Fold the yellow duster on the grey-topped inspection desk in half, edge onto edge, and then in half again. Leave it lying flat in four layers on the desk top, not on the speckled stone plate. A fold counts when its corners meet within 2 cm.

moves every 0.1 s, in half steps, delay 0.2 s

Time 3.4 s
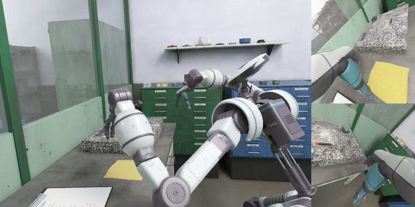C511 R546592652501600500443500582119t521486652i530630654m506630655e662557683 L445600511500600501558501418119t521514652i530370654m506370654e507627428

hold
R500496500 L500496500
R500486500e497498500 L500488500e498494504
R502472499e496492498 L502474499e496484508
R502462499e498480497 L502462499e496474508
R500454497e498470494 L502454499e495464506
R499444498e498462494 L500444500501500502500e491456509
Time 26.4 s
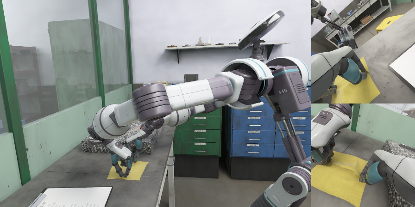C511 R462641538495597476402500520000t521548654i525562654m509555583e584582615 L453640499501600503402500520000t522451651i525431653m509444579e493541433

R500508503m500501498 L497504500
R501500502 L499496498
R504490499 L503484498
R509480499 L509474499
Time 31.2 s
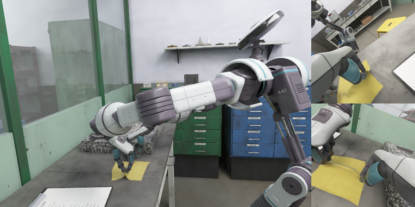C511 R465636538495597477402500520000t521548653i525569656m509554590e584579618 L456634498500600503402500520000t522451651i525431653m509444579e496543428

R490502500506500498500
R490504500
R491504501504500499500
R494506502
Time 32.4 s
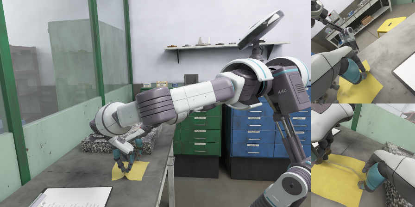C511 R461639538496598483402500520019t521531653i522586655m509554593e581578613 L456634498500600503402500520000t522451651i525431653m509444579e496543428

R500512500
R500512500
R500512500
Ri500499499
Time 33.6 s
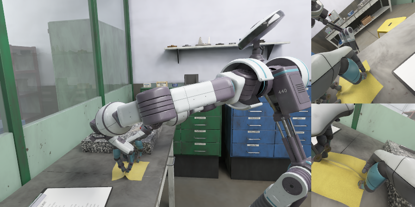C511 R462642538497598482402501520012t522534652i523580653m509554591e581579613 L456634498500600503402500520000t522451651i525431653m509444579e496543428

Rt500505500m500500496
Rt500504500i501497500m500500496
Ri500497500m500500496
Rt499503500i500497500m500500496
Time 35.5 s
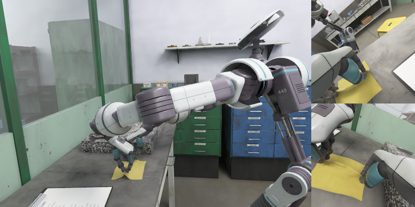C511 R464637538496598483402499520000t522548652i525569653m509556579e582578615 L456634498500600503402500520000t522451651i525431653m509444579e496543428

Rm500499501
R500500500
Ri500499500
R502498499 L502498499
R510486497 L510486497
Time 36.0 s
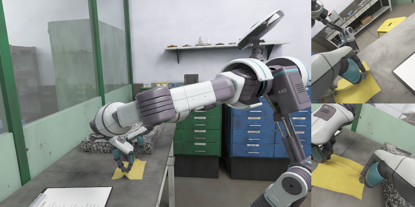C511 R465636538496598483402500520000t522547652i525568654m509555581e582577616 L456634498500600503402500520000t522451651i525431653m509444579e496543428

R522470496t500502500i500498500 L522470496
R540452491 L540454494
R555444488 L556444489
R571444486t500504499i501497499 L571444486
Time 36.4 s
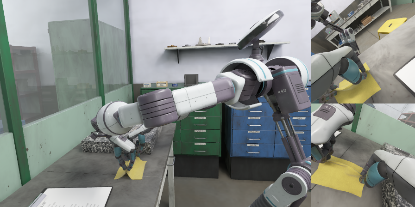C511 R469630537496598483402499520000t522547653i525568654m509555581e583575619 L460628498500600504402499521000t522451651i525431653m509444579e500545423

R580452484t500505498i501495498e520488538 L580452484
R584464484t500506498i501494498m500501499e522498534 L583464485
R582476483t500507498i501493498m500501498e520502528 L582474483
R571484486t500509498i501492498e518502522 L571484486
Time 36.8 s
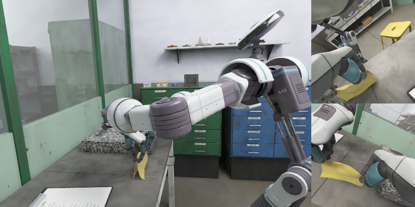C511 R484620534495598483402499520000t522548652i525568654m509555581e587573627 L475618494499600504402498520000t522451651i525431653m509444579e510551413

R559492487t500510497i501491497 L559494487
R543502491m500500499 L543502491
R525508494t501511497i502490497 L525508494
R502508499t500507498i501493498 L500508500
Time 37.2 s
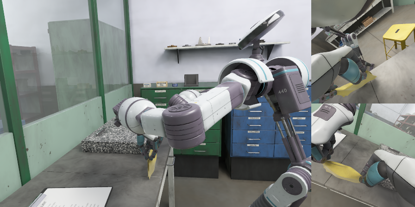C511 R497618532495598483402499520000t522548653i525568654m509556579e591573631 L488616492499600503402499520000t522451651i525431653m509444579e518555407

R481508504t500504499i501496499 L481508504
R459512508m500500501 L460512509
R445516510m500500502 L445516512
R435518512 L433518513
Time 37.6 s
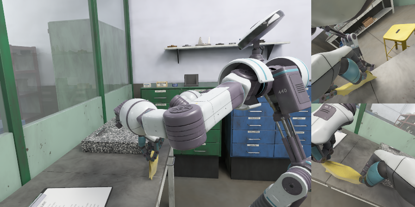C511 R494620532496598483402499520000t522548653i525568655m509556579e590573630 L485618492500600503402500520000t522451651i525431653m509444579e516554408

R430518516t500506498i501494498 L431518513
R429518514t500507498i501493498 L431518513
R432520515t500508497i501492497m500500499 L432520515
R433526513t500510497i501491497e482510468 L434526515
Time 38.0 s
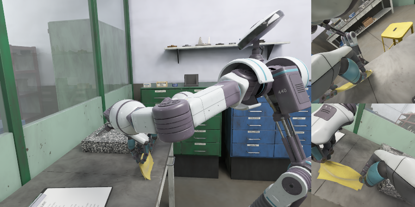C511 R482623534497598483402500520000t522548653i525568655m509556581e587573626 L473621495501600503402500520000t522451651i525431653m509444579e510552413

R436534514t500511497i501490497m500500498e483516466 L436532514
R441542510i502489496 L441542510
R447546511t501512496 L448546510
R455548510 L457548509
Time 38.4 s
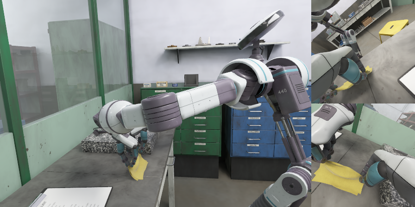C511 R469629537497598482402501520000t522548653i525567655m509556579e583574620 L460627498501600503402500520000t522451651i525431653m509444579e501547422

R466546507 L466546507
R476536505 L476534505
R487522502 L487522502
R494510502t500510497i501490497
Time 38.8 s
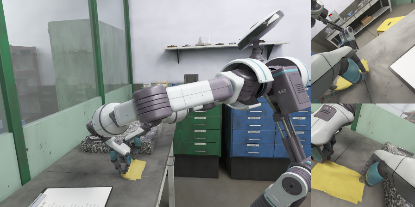C511 R460639539497598482402500520000t522548653i525568655m509556579e580577612 L451638499501600503402500520000t522451651i525431653m509444579e493542433

Rt500506498i501494498 L499504498
Rt500505499i501495499m500500501
Rm500500502 L500500500
hold
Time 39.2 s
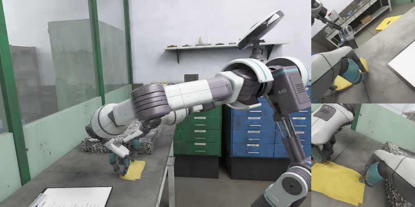C511 R459640539496598483402500520000t522548653i525568655m509556579e580578612 L450639499501600503402500520000t522451651i525431653m509444579e492541434

Rt500506498m500499502 L497498502t500500499i500501500m500500502
Ri500494498 L494498502t499511501i498491501m500503505
L490496503t499519502i497483502m499501511
L488496501t500518502i498483501m500500507
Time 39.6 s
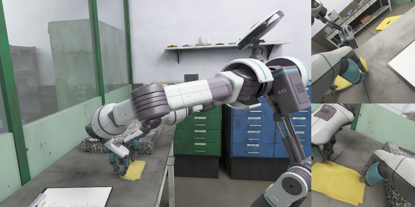C511 R459641539496598483402500520000t522548653i525568655m509555581e580578612 L449639500500600504402500520000t522453651i525429653m509445581e492541434

L487492502m500500504
L491486501t500505500m500500503
L498474501
L510464497498500501500m500500503
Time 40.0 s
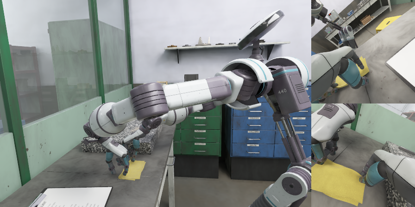C511 R459641539496598483402500520000t521547653i525567655m509555581e580578612 L447637500500600504402500520020t522470653i523413654m509446589e491540436

L534462493496500501500m500499503
L557468486494500502500
L573482482491500501500e537522449
L578492481491500501500e536518454
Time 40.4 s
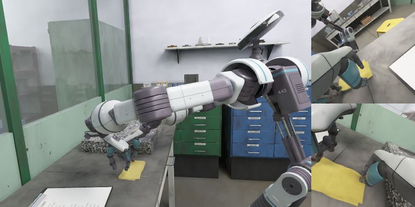C511 R459641539496598482402500520000t521547653i525567655m509555581e580578612 L453630499499600501402499521022t521471653i523412654m509446593e496544429

L578500481492500499500e536516457
L576502482493500500500e535518460
L572506483493500500500
L561504486494500499500
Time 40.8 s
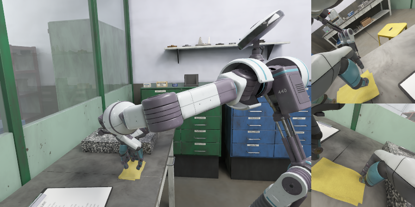C511 R459641539496598482402500520000t521547653i525567655m509555581e580578612 L469629495498600495402499521022t521472653i523412654m509445593e503548420

L546502489496500498500
L531502492496500498500
L515502497
hold
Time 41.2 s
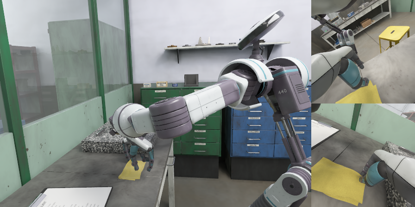C511 R459640539496598483402500520000t521547653i525567655m509555581e580578612 L478629492497600492402499521022t521472653i523412654m509445593e507550415

hold
L500500500
L502502499t500503500i499498500
L500512500500498500500i499497500
L500524500
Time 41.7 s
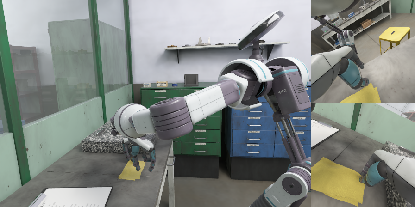C511 R459641539496598483402500520000t521547653i525567655m509555581e580578612 L479630492498600491402499521022t521472653i523412654m509445593e508550415

L500532500
L501534502502500499500
L501530502
L500524500
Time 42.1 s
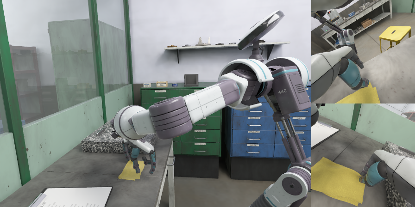C511 R459641539496598483402500520000t521547653i525567655m509555581e580578612 L480634492498600491402500520026t521474653i522410654m509445593e507550416

L500520500
L500516500
L500512500
L500508500
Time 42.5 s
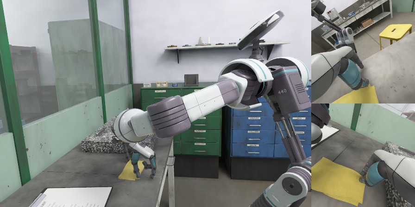C511 R459641539496598483402500520000t521547653i525567655m509555581e580578612 L480639492498600492402500520026t521474653i522410654m509445593e506550417

L499508498
L496508498
L492506496
L491506494t500501501
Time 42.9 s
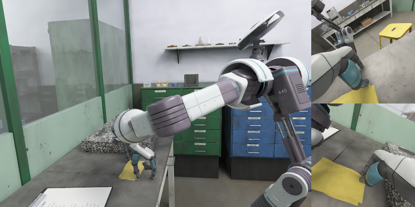C511 R459640539496598483402500520000t521547653i525567655m509555581e580578612 L480640492498600492402499520026t522474653i522410654m509445593e506549417

L489506495t500502501i500501500
L488508494
L488508494t501504501
L488508494
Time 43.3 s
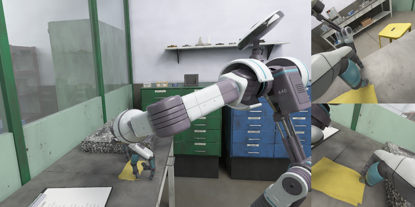C511 R459640539496598483402500520000t521547653i525567655m509555581e580578612 L478640492498600492402499520024t521472653i522409654m509445593e506549417

L488508494t501505501
L489508495
Lt502505501
L496508498t502506501
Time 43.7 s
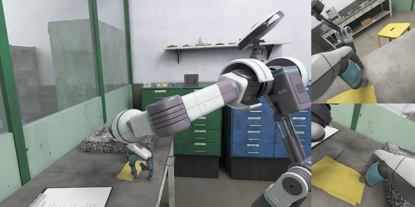C511 R459640539496598483402500520000t521547653i525567655m509555581e580578612 L476640491497600492402499520024t521472653i522410654m509445593e505549417

hold
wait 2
R494500502
R491500501t500501499i500500499m500500503
R487498502t500491500i499511500m500500507
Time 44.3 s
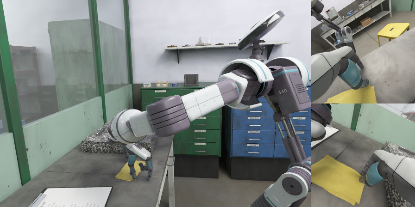C511 R459640539496598483402500520000t521547653i525567655m509555581e580578612 L475640491497600492402499520027t522474653i522410654m509445593e505549418

R486496501t500483500i498519500m500499509 Lt501504500
R487492502t500482500m500500504
R490486500m500500503
R500472497t500495500i499504500m500500503
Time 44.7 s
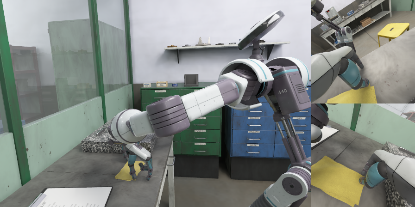C511 R457640539496598482402500520010t521536653i523581655m509554589e579577610 L475640491497600492402499520027t522475653i522410654m509445593e505549418

R515460494503500500500m500500503
R544464486504500499500e511490526 Lt500503501
R570478474 Lt500502501
R585494468503500498500 Li500500501
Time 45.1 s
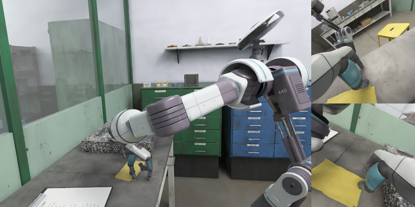C511 R457634539496598483402499520021t521529653i522587655m509554592e579574612 L475640491497600492402499520028t522476653i522410654m509445593e505549418

R587502470505500497500
R579508473505500497500
R566510475e521530512 L499508498t500501500
R549508482502500496500e521544502 Li500500499
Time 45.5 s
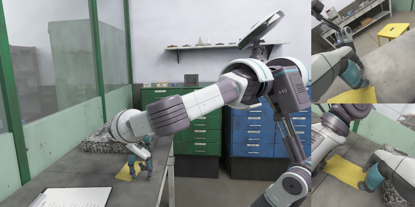C511 R473631534496599486402499520022t521528653i522587655m509554592e583575619 L475640491497600492402499520028t522476654i522410655m509445593e505549418

R535506487e516542496
R517502493e508520497 Lt499501500
Lt499501500
Lt499500500
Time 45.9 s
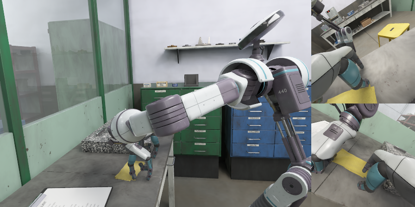C511 R485632530497599488402500520022t521528653i522587655m509554592e587583620 L475640491497600492402499520027t522475653i522410654m509445593e505549418

hold
R498502501
hold
R498502501
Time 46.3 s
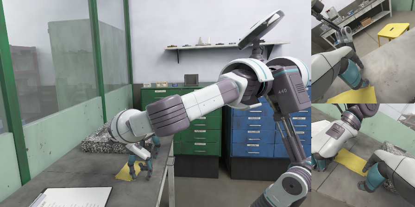C511 R485632530498599488402500520022t521528653i522588655m509554592e587582620 L475640491497600492402499520027t521475653i522410654m509445593e505549418

R497504500
hold
R497502500
Lt500499500
hold
R498508501
R497520500501500502500 Lt499499500
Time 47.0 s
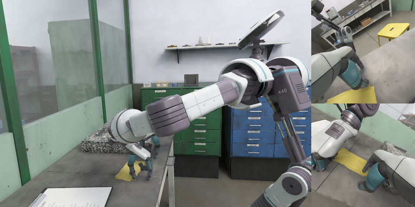C511 R485633530498599488402500520022t521528653i522588655m509554592e587583620 L475640491497600492402499520027t521475653i522410654m509445593e505549418

R497532500
R496534498
R496528498e504518492
R497522500e507526490
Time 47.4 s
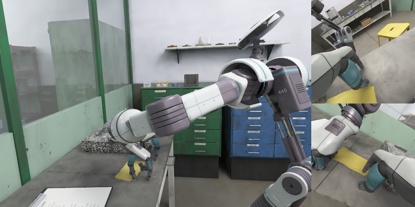C511 R485636530497599488402500520022t521528653i522588655m509554592e587584619 L475640491497600492402499520027t521475653i522410654m509445593e505549418

R497518500e512534489
R498514501e512534489
R500512500e509526491
R498510501e506514495
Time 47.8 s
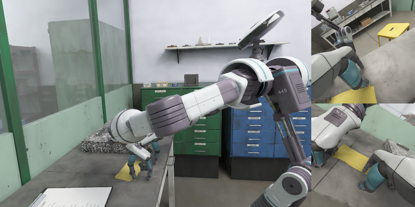C511 R484641529497599488402500520022t521528653i522588655m509554592e589590617 L475640491497600492402499520027t521475653i522410654m509445593e505549418

R498512501e503506498
Re502504499
Lt500498500
hold
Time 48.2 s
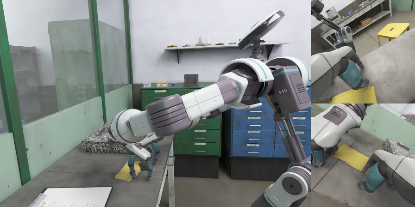C511 R484642529497599488402500520022t521528653i522588655m509554592e590592616 L475640491497600492402499520027t521475653i522410654m509445593e505549418

Rt500501500
hold
L499508498
L495508496
Ri500499499 L494508495
L493508493
L493508493i500500501
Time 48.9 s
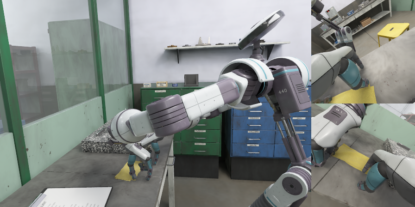C511 R484642529497599488402500520022t521529653i522587655m509554592e590592616 L475640490497600492402499520025t520473653i522410654m509445593e505549418

L491508494
Ri500501501 L490508493t502501501
L490508493
Rt500500501 L493508493t502502501
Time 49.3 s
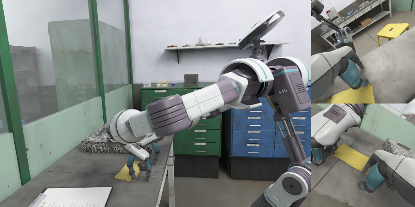C511 R484642529498599488402500520021t521529653i522587654m509554592e590592616 L473640489498600492402500520024t520472653i522409655m509445593e505549418

Lt502503500i500501499
L496510498t503504500i500501499
Li500501499
R498512501 L496508498t502505501
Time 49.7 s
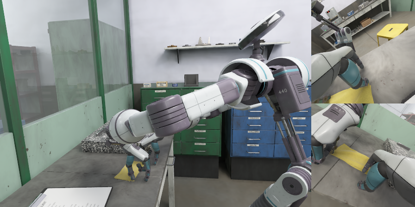C511 R484641529497599488402500520021t521529654i523587655m509554592e590592616 L473640489498600492402499520024t521472653i522410655m509445593e505549418

hold
Ri499501500
Lt501504501
Lt501504501i500499501
Rt499499500
L494508499t501504501
L493508500
L488510501
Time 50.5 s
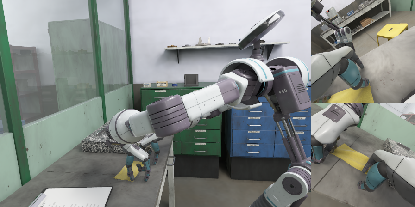C511 R484641529498599488402500520021t521529654i522588655m509554592e590592616 L473640489497600492402499520027t522474653i522410655m509445593e505549418

L487510502t500503500
Rt500499500i499500500 L487510502i499501499
L487510502t499504500
L488508501i500502499
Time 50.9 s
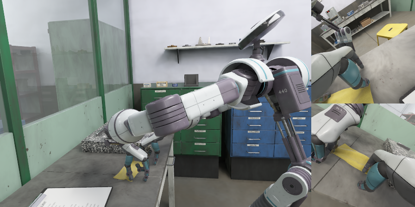C511 R484641529497599488402500520021t521529653i522588655m509554592e590592616 L471640489498600492402499520027t523474653i522409655m509445593e504549419

Rt500498500 L490508503
L491508501i500500501
Lt499503501i500499501
hold
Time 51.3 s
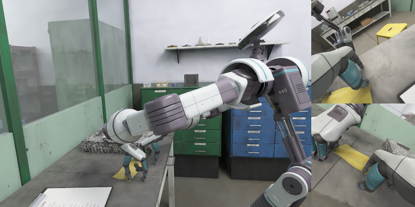C511 R484642529497599488402500520021t521529653i522587655m509554592e590592616 L469640489497600492402499520026t522475653i522411654m509445593e503548420

Rt499499500
hold
Lt499502500
Ri500500499 L496510498
L495510496t498502500
hold
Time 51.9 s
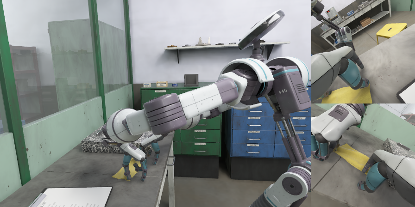C511 R484642529497599488402500520022t521529653i522587655m509554592e590592616 L469640490497600492402499520027t522475654i522410655m509445593e503548420

L495510494i500500499
Ri500500501 L495510494
L495508494t500503500
L495508496t502503500
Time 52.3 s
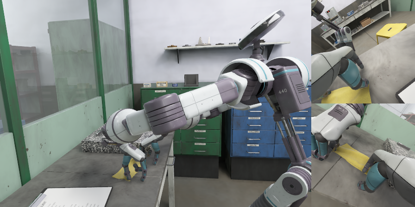C511 R484642529497599488402500520021t521529653i522587654m509554592e590592616 L468640489497600492402499520026t519474653i522410654m509445593e503548420

Li500500501
Lt503502501
Lt503502501
Rt499499501i500501500 L498508497
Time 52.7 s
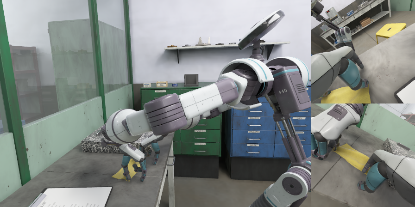C511 R484642529497599488402500520021t521528653i522587655m509554592e590592616 L468640488497600492402499520027t520475653i522410655m509445593e503548420

Lt503501500
R498504501 L498504497t501497500i500503500
R497490502i499501500 L499496498i500504499m500500499
R494468505500502500500 L499484498t501492499i501508499m500501497e502494496
R493440510498504501500 L503468500t501488498i502511498m500501496
R487424517496508501500t500501499 L507458500i501510498m500500496
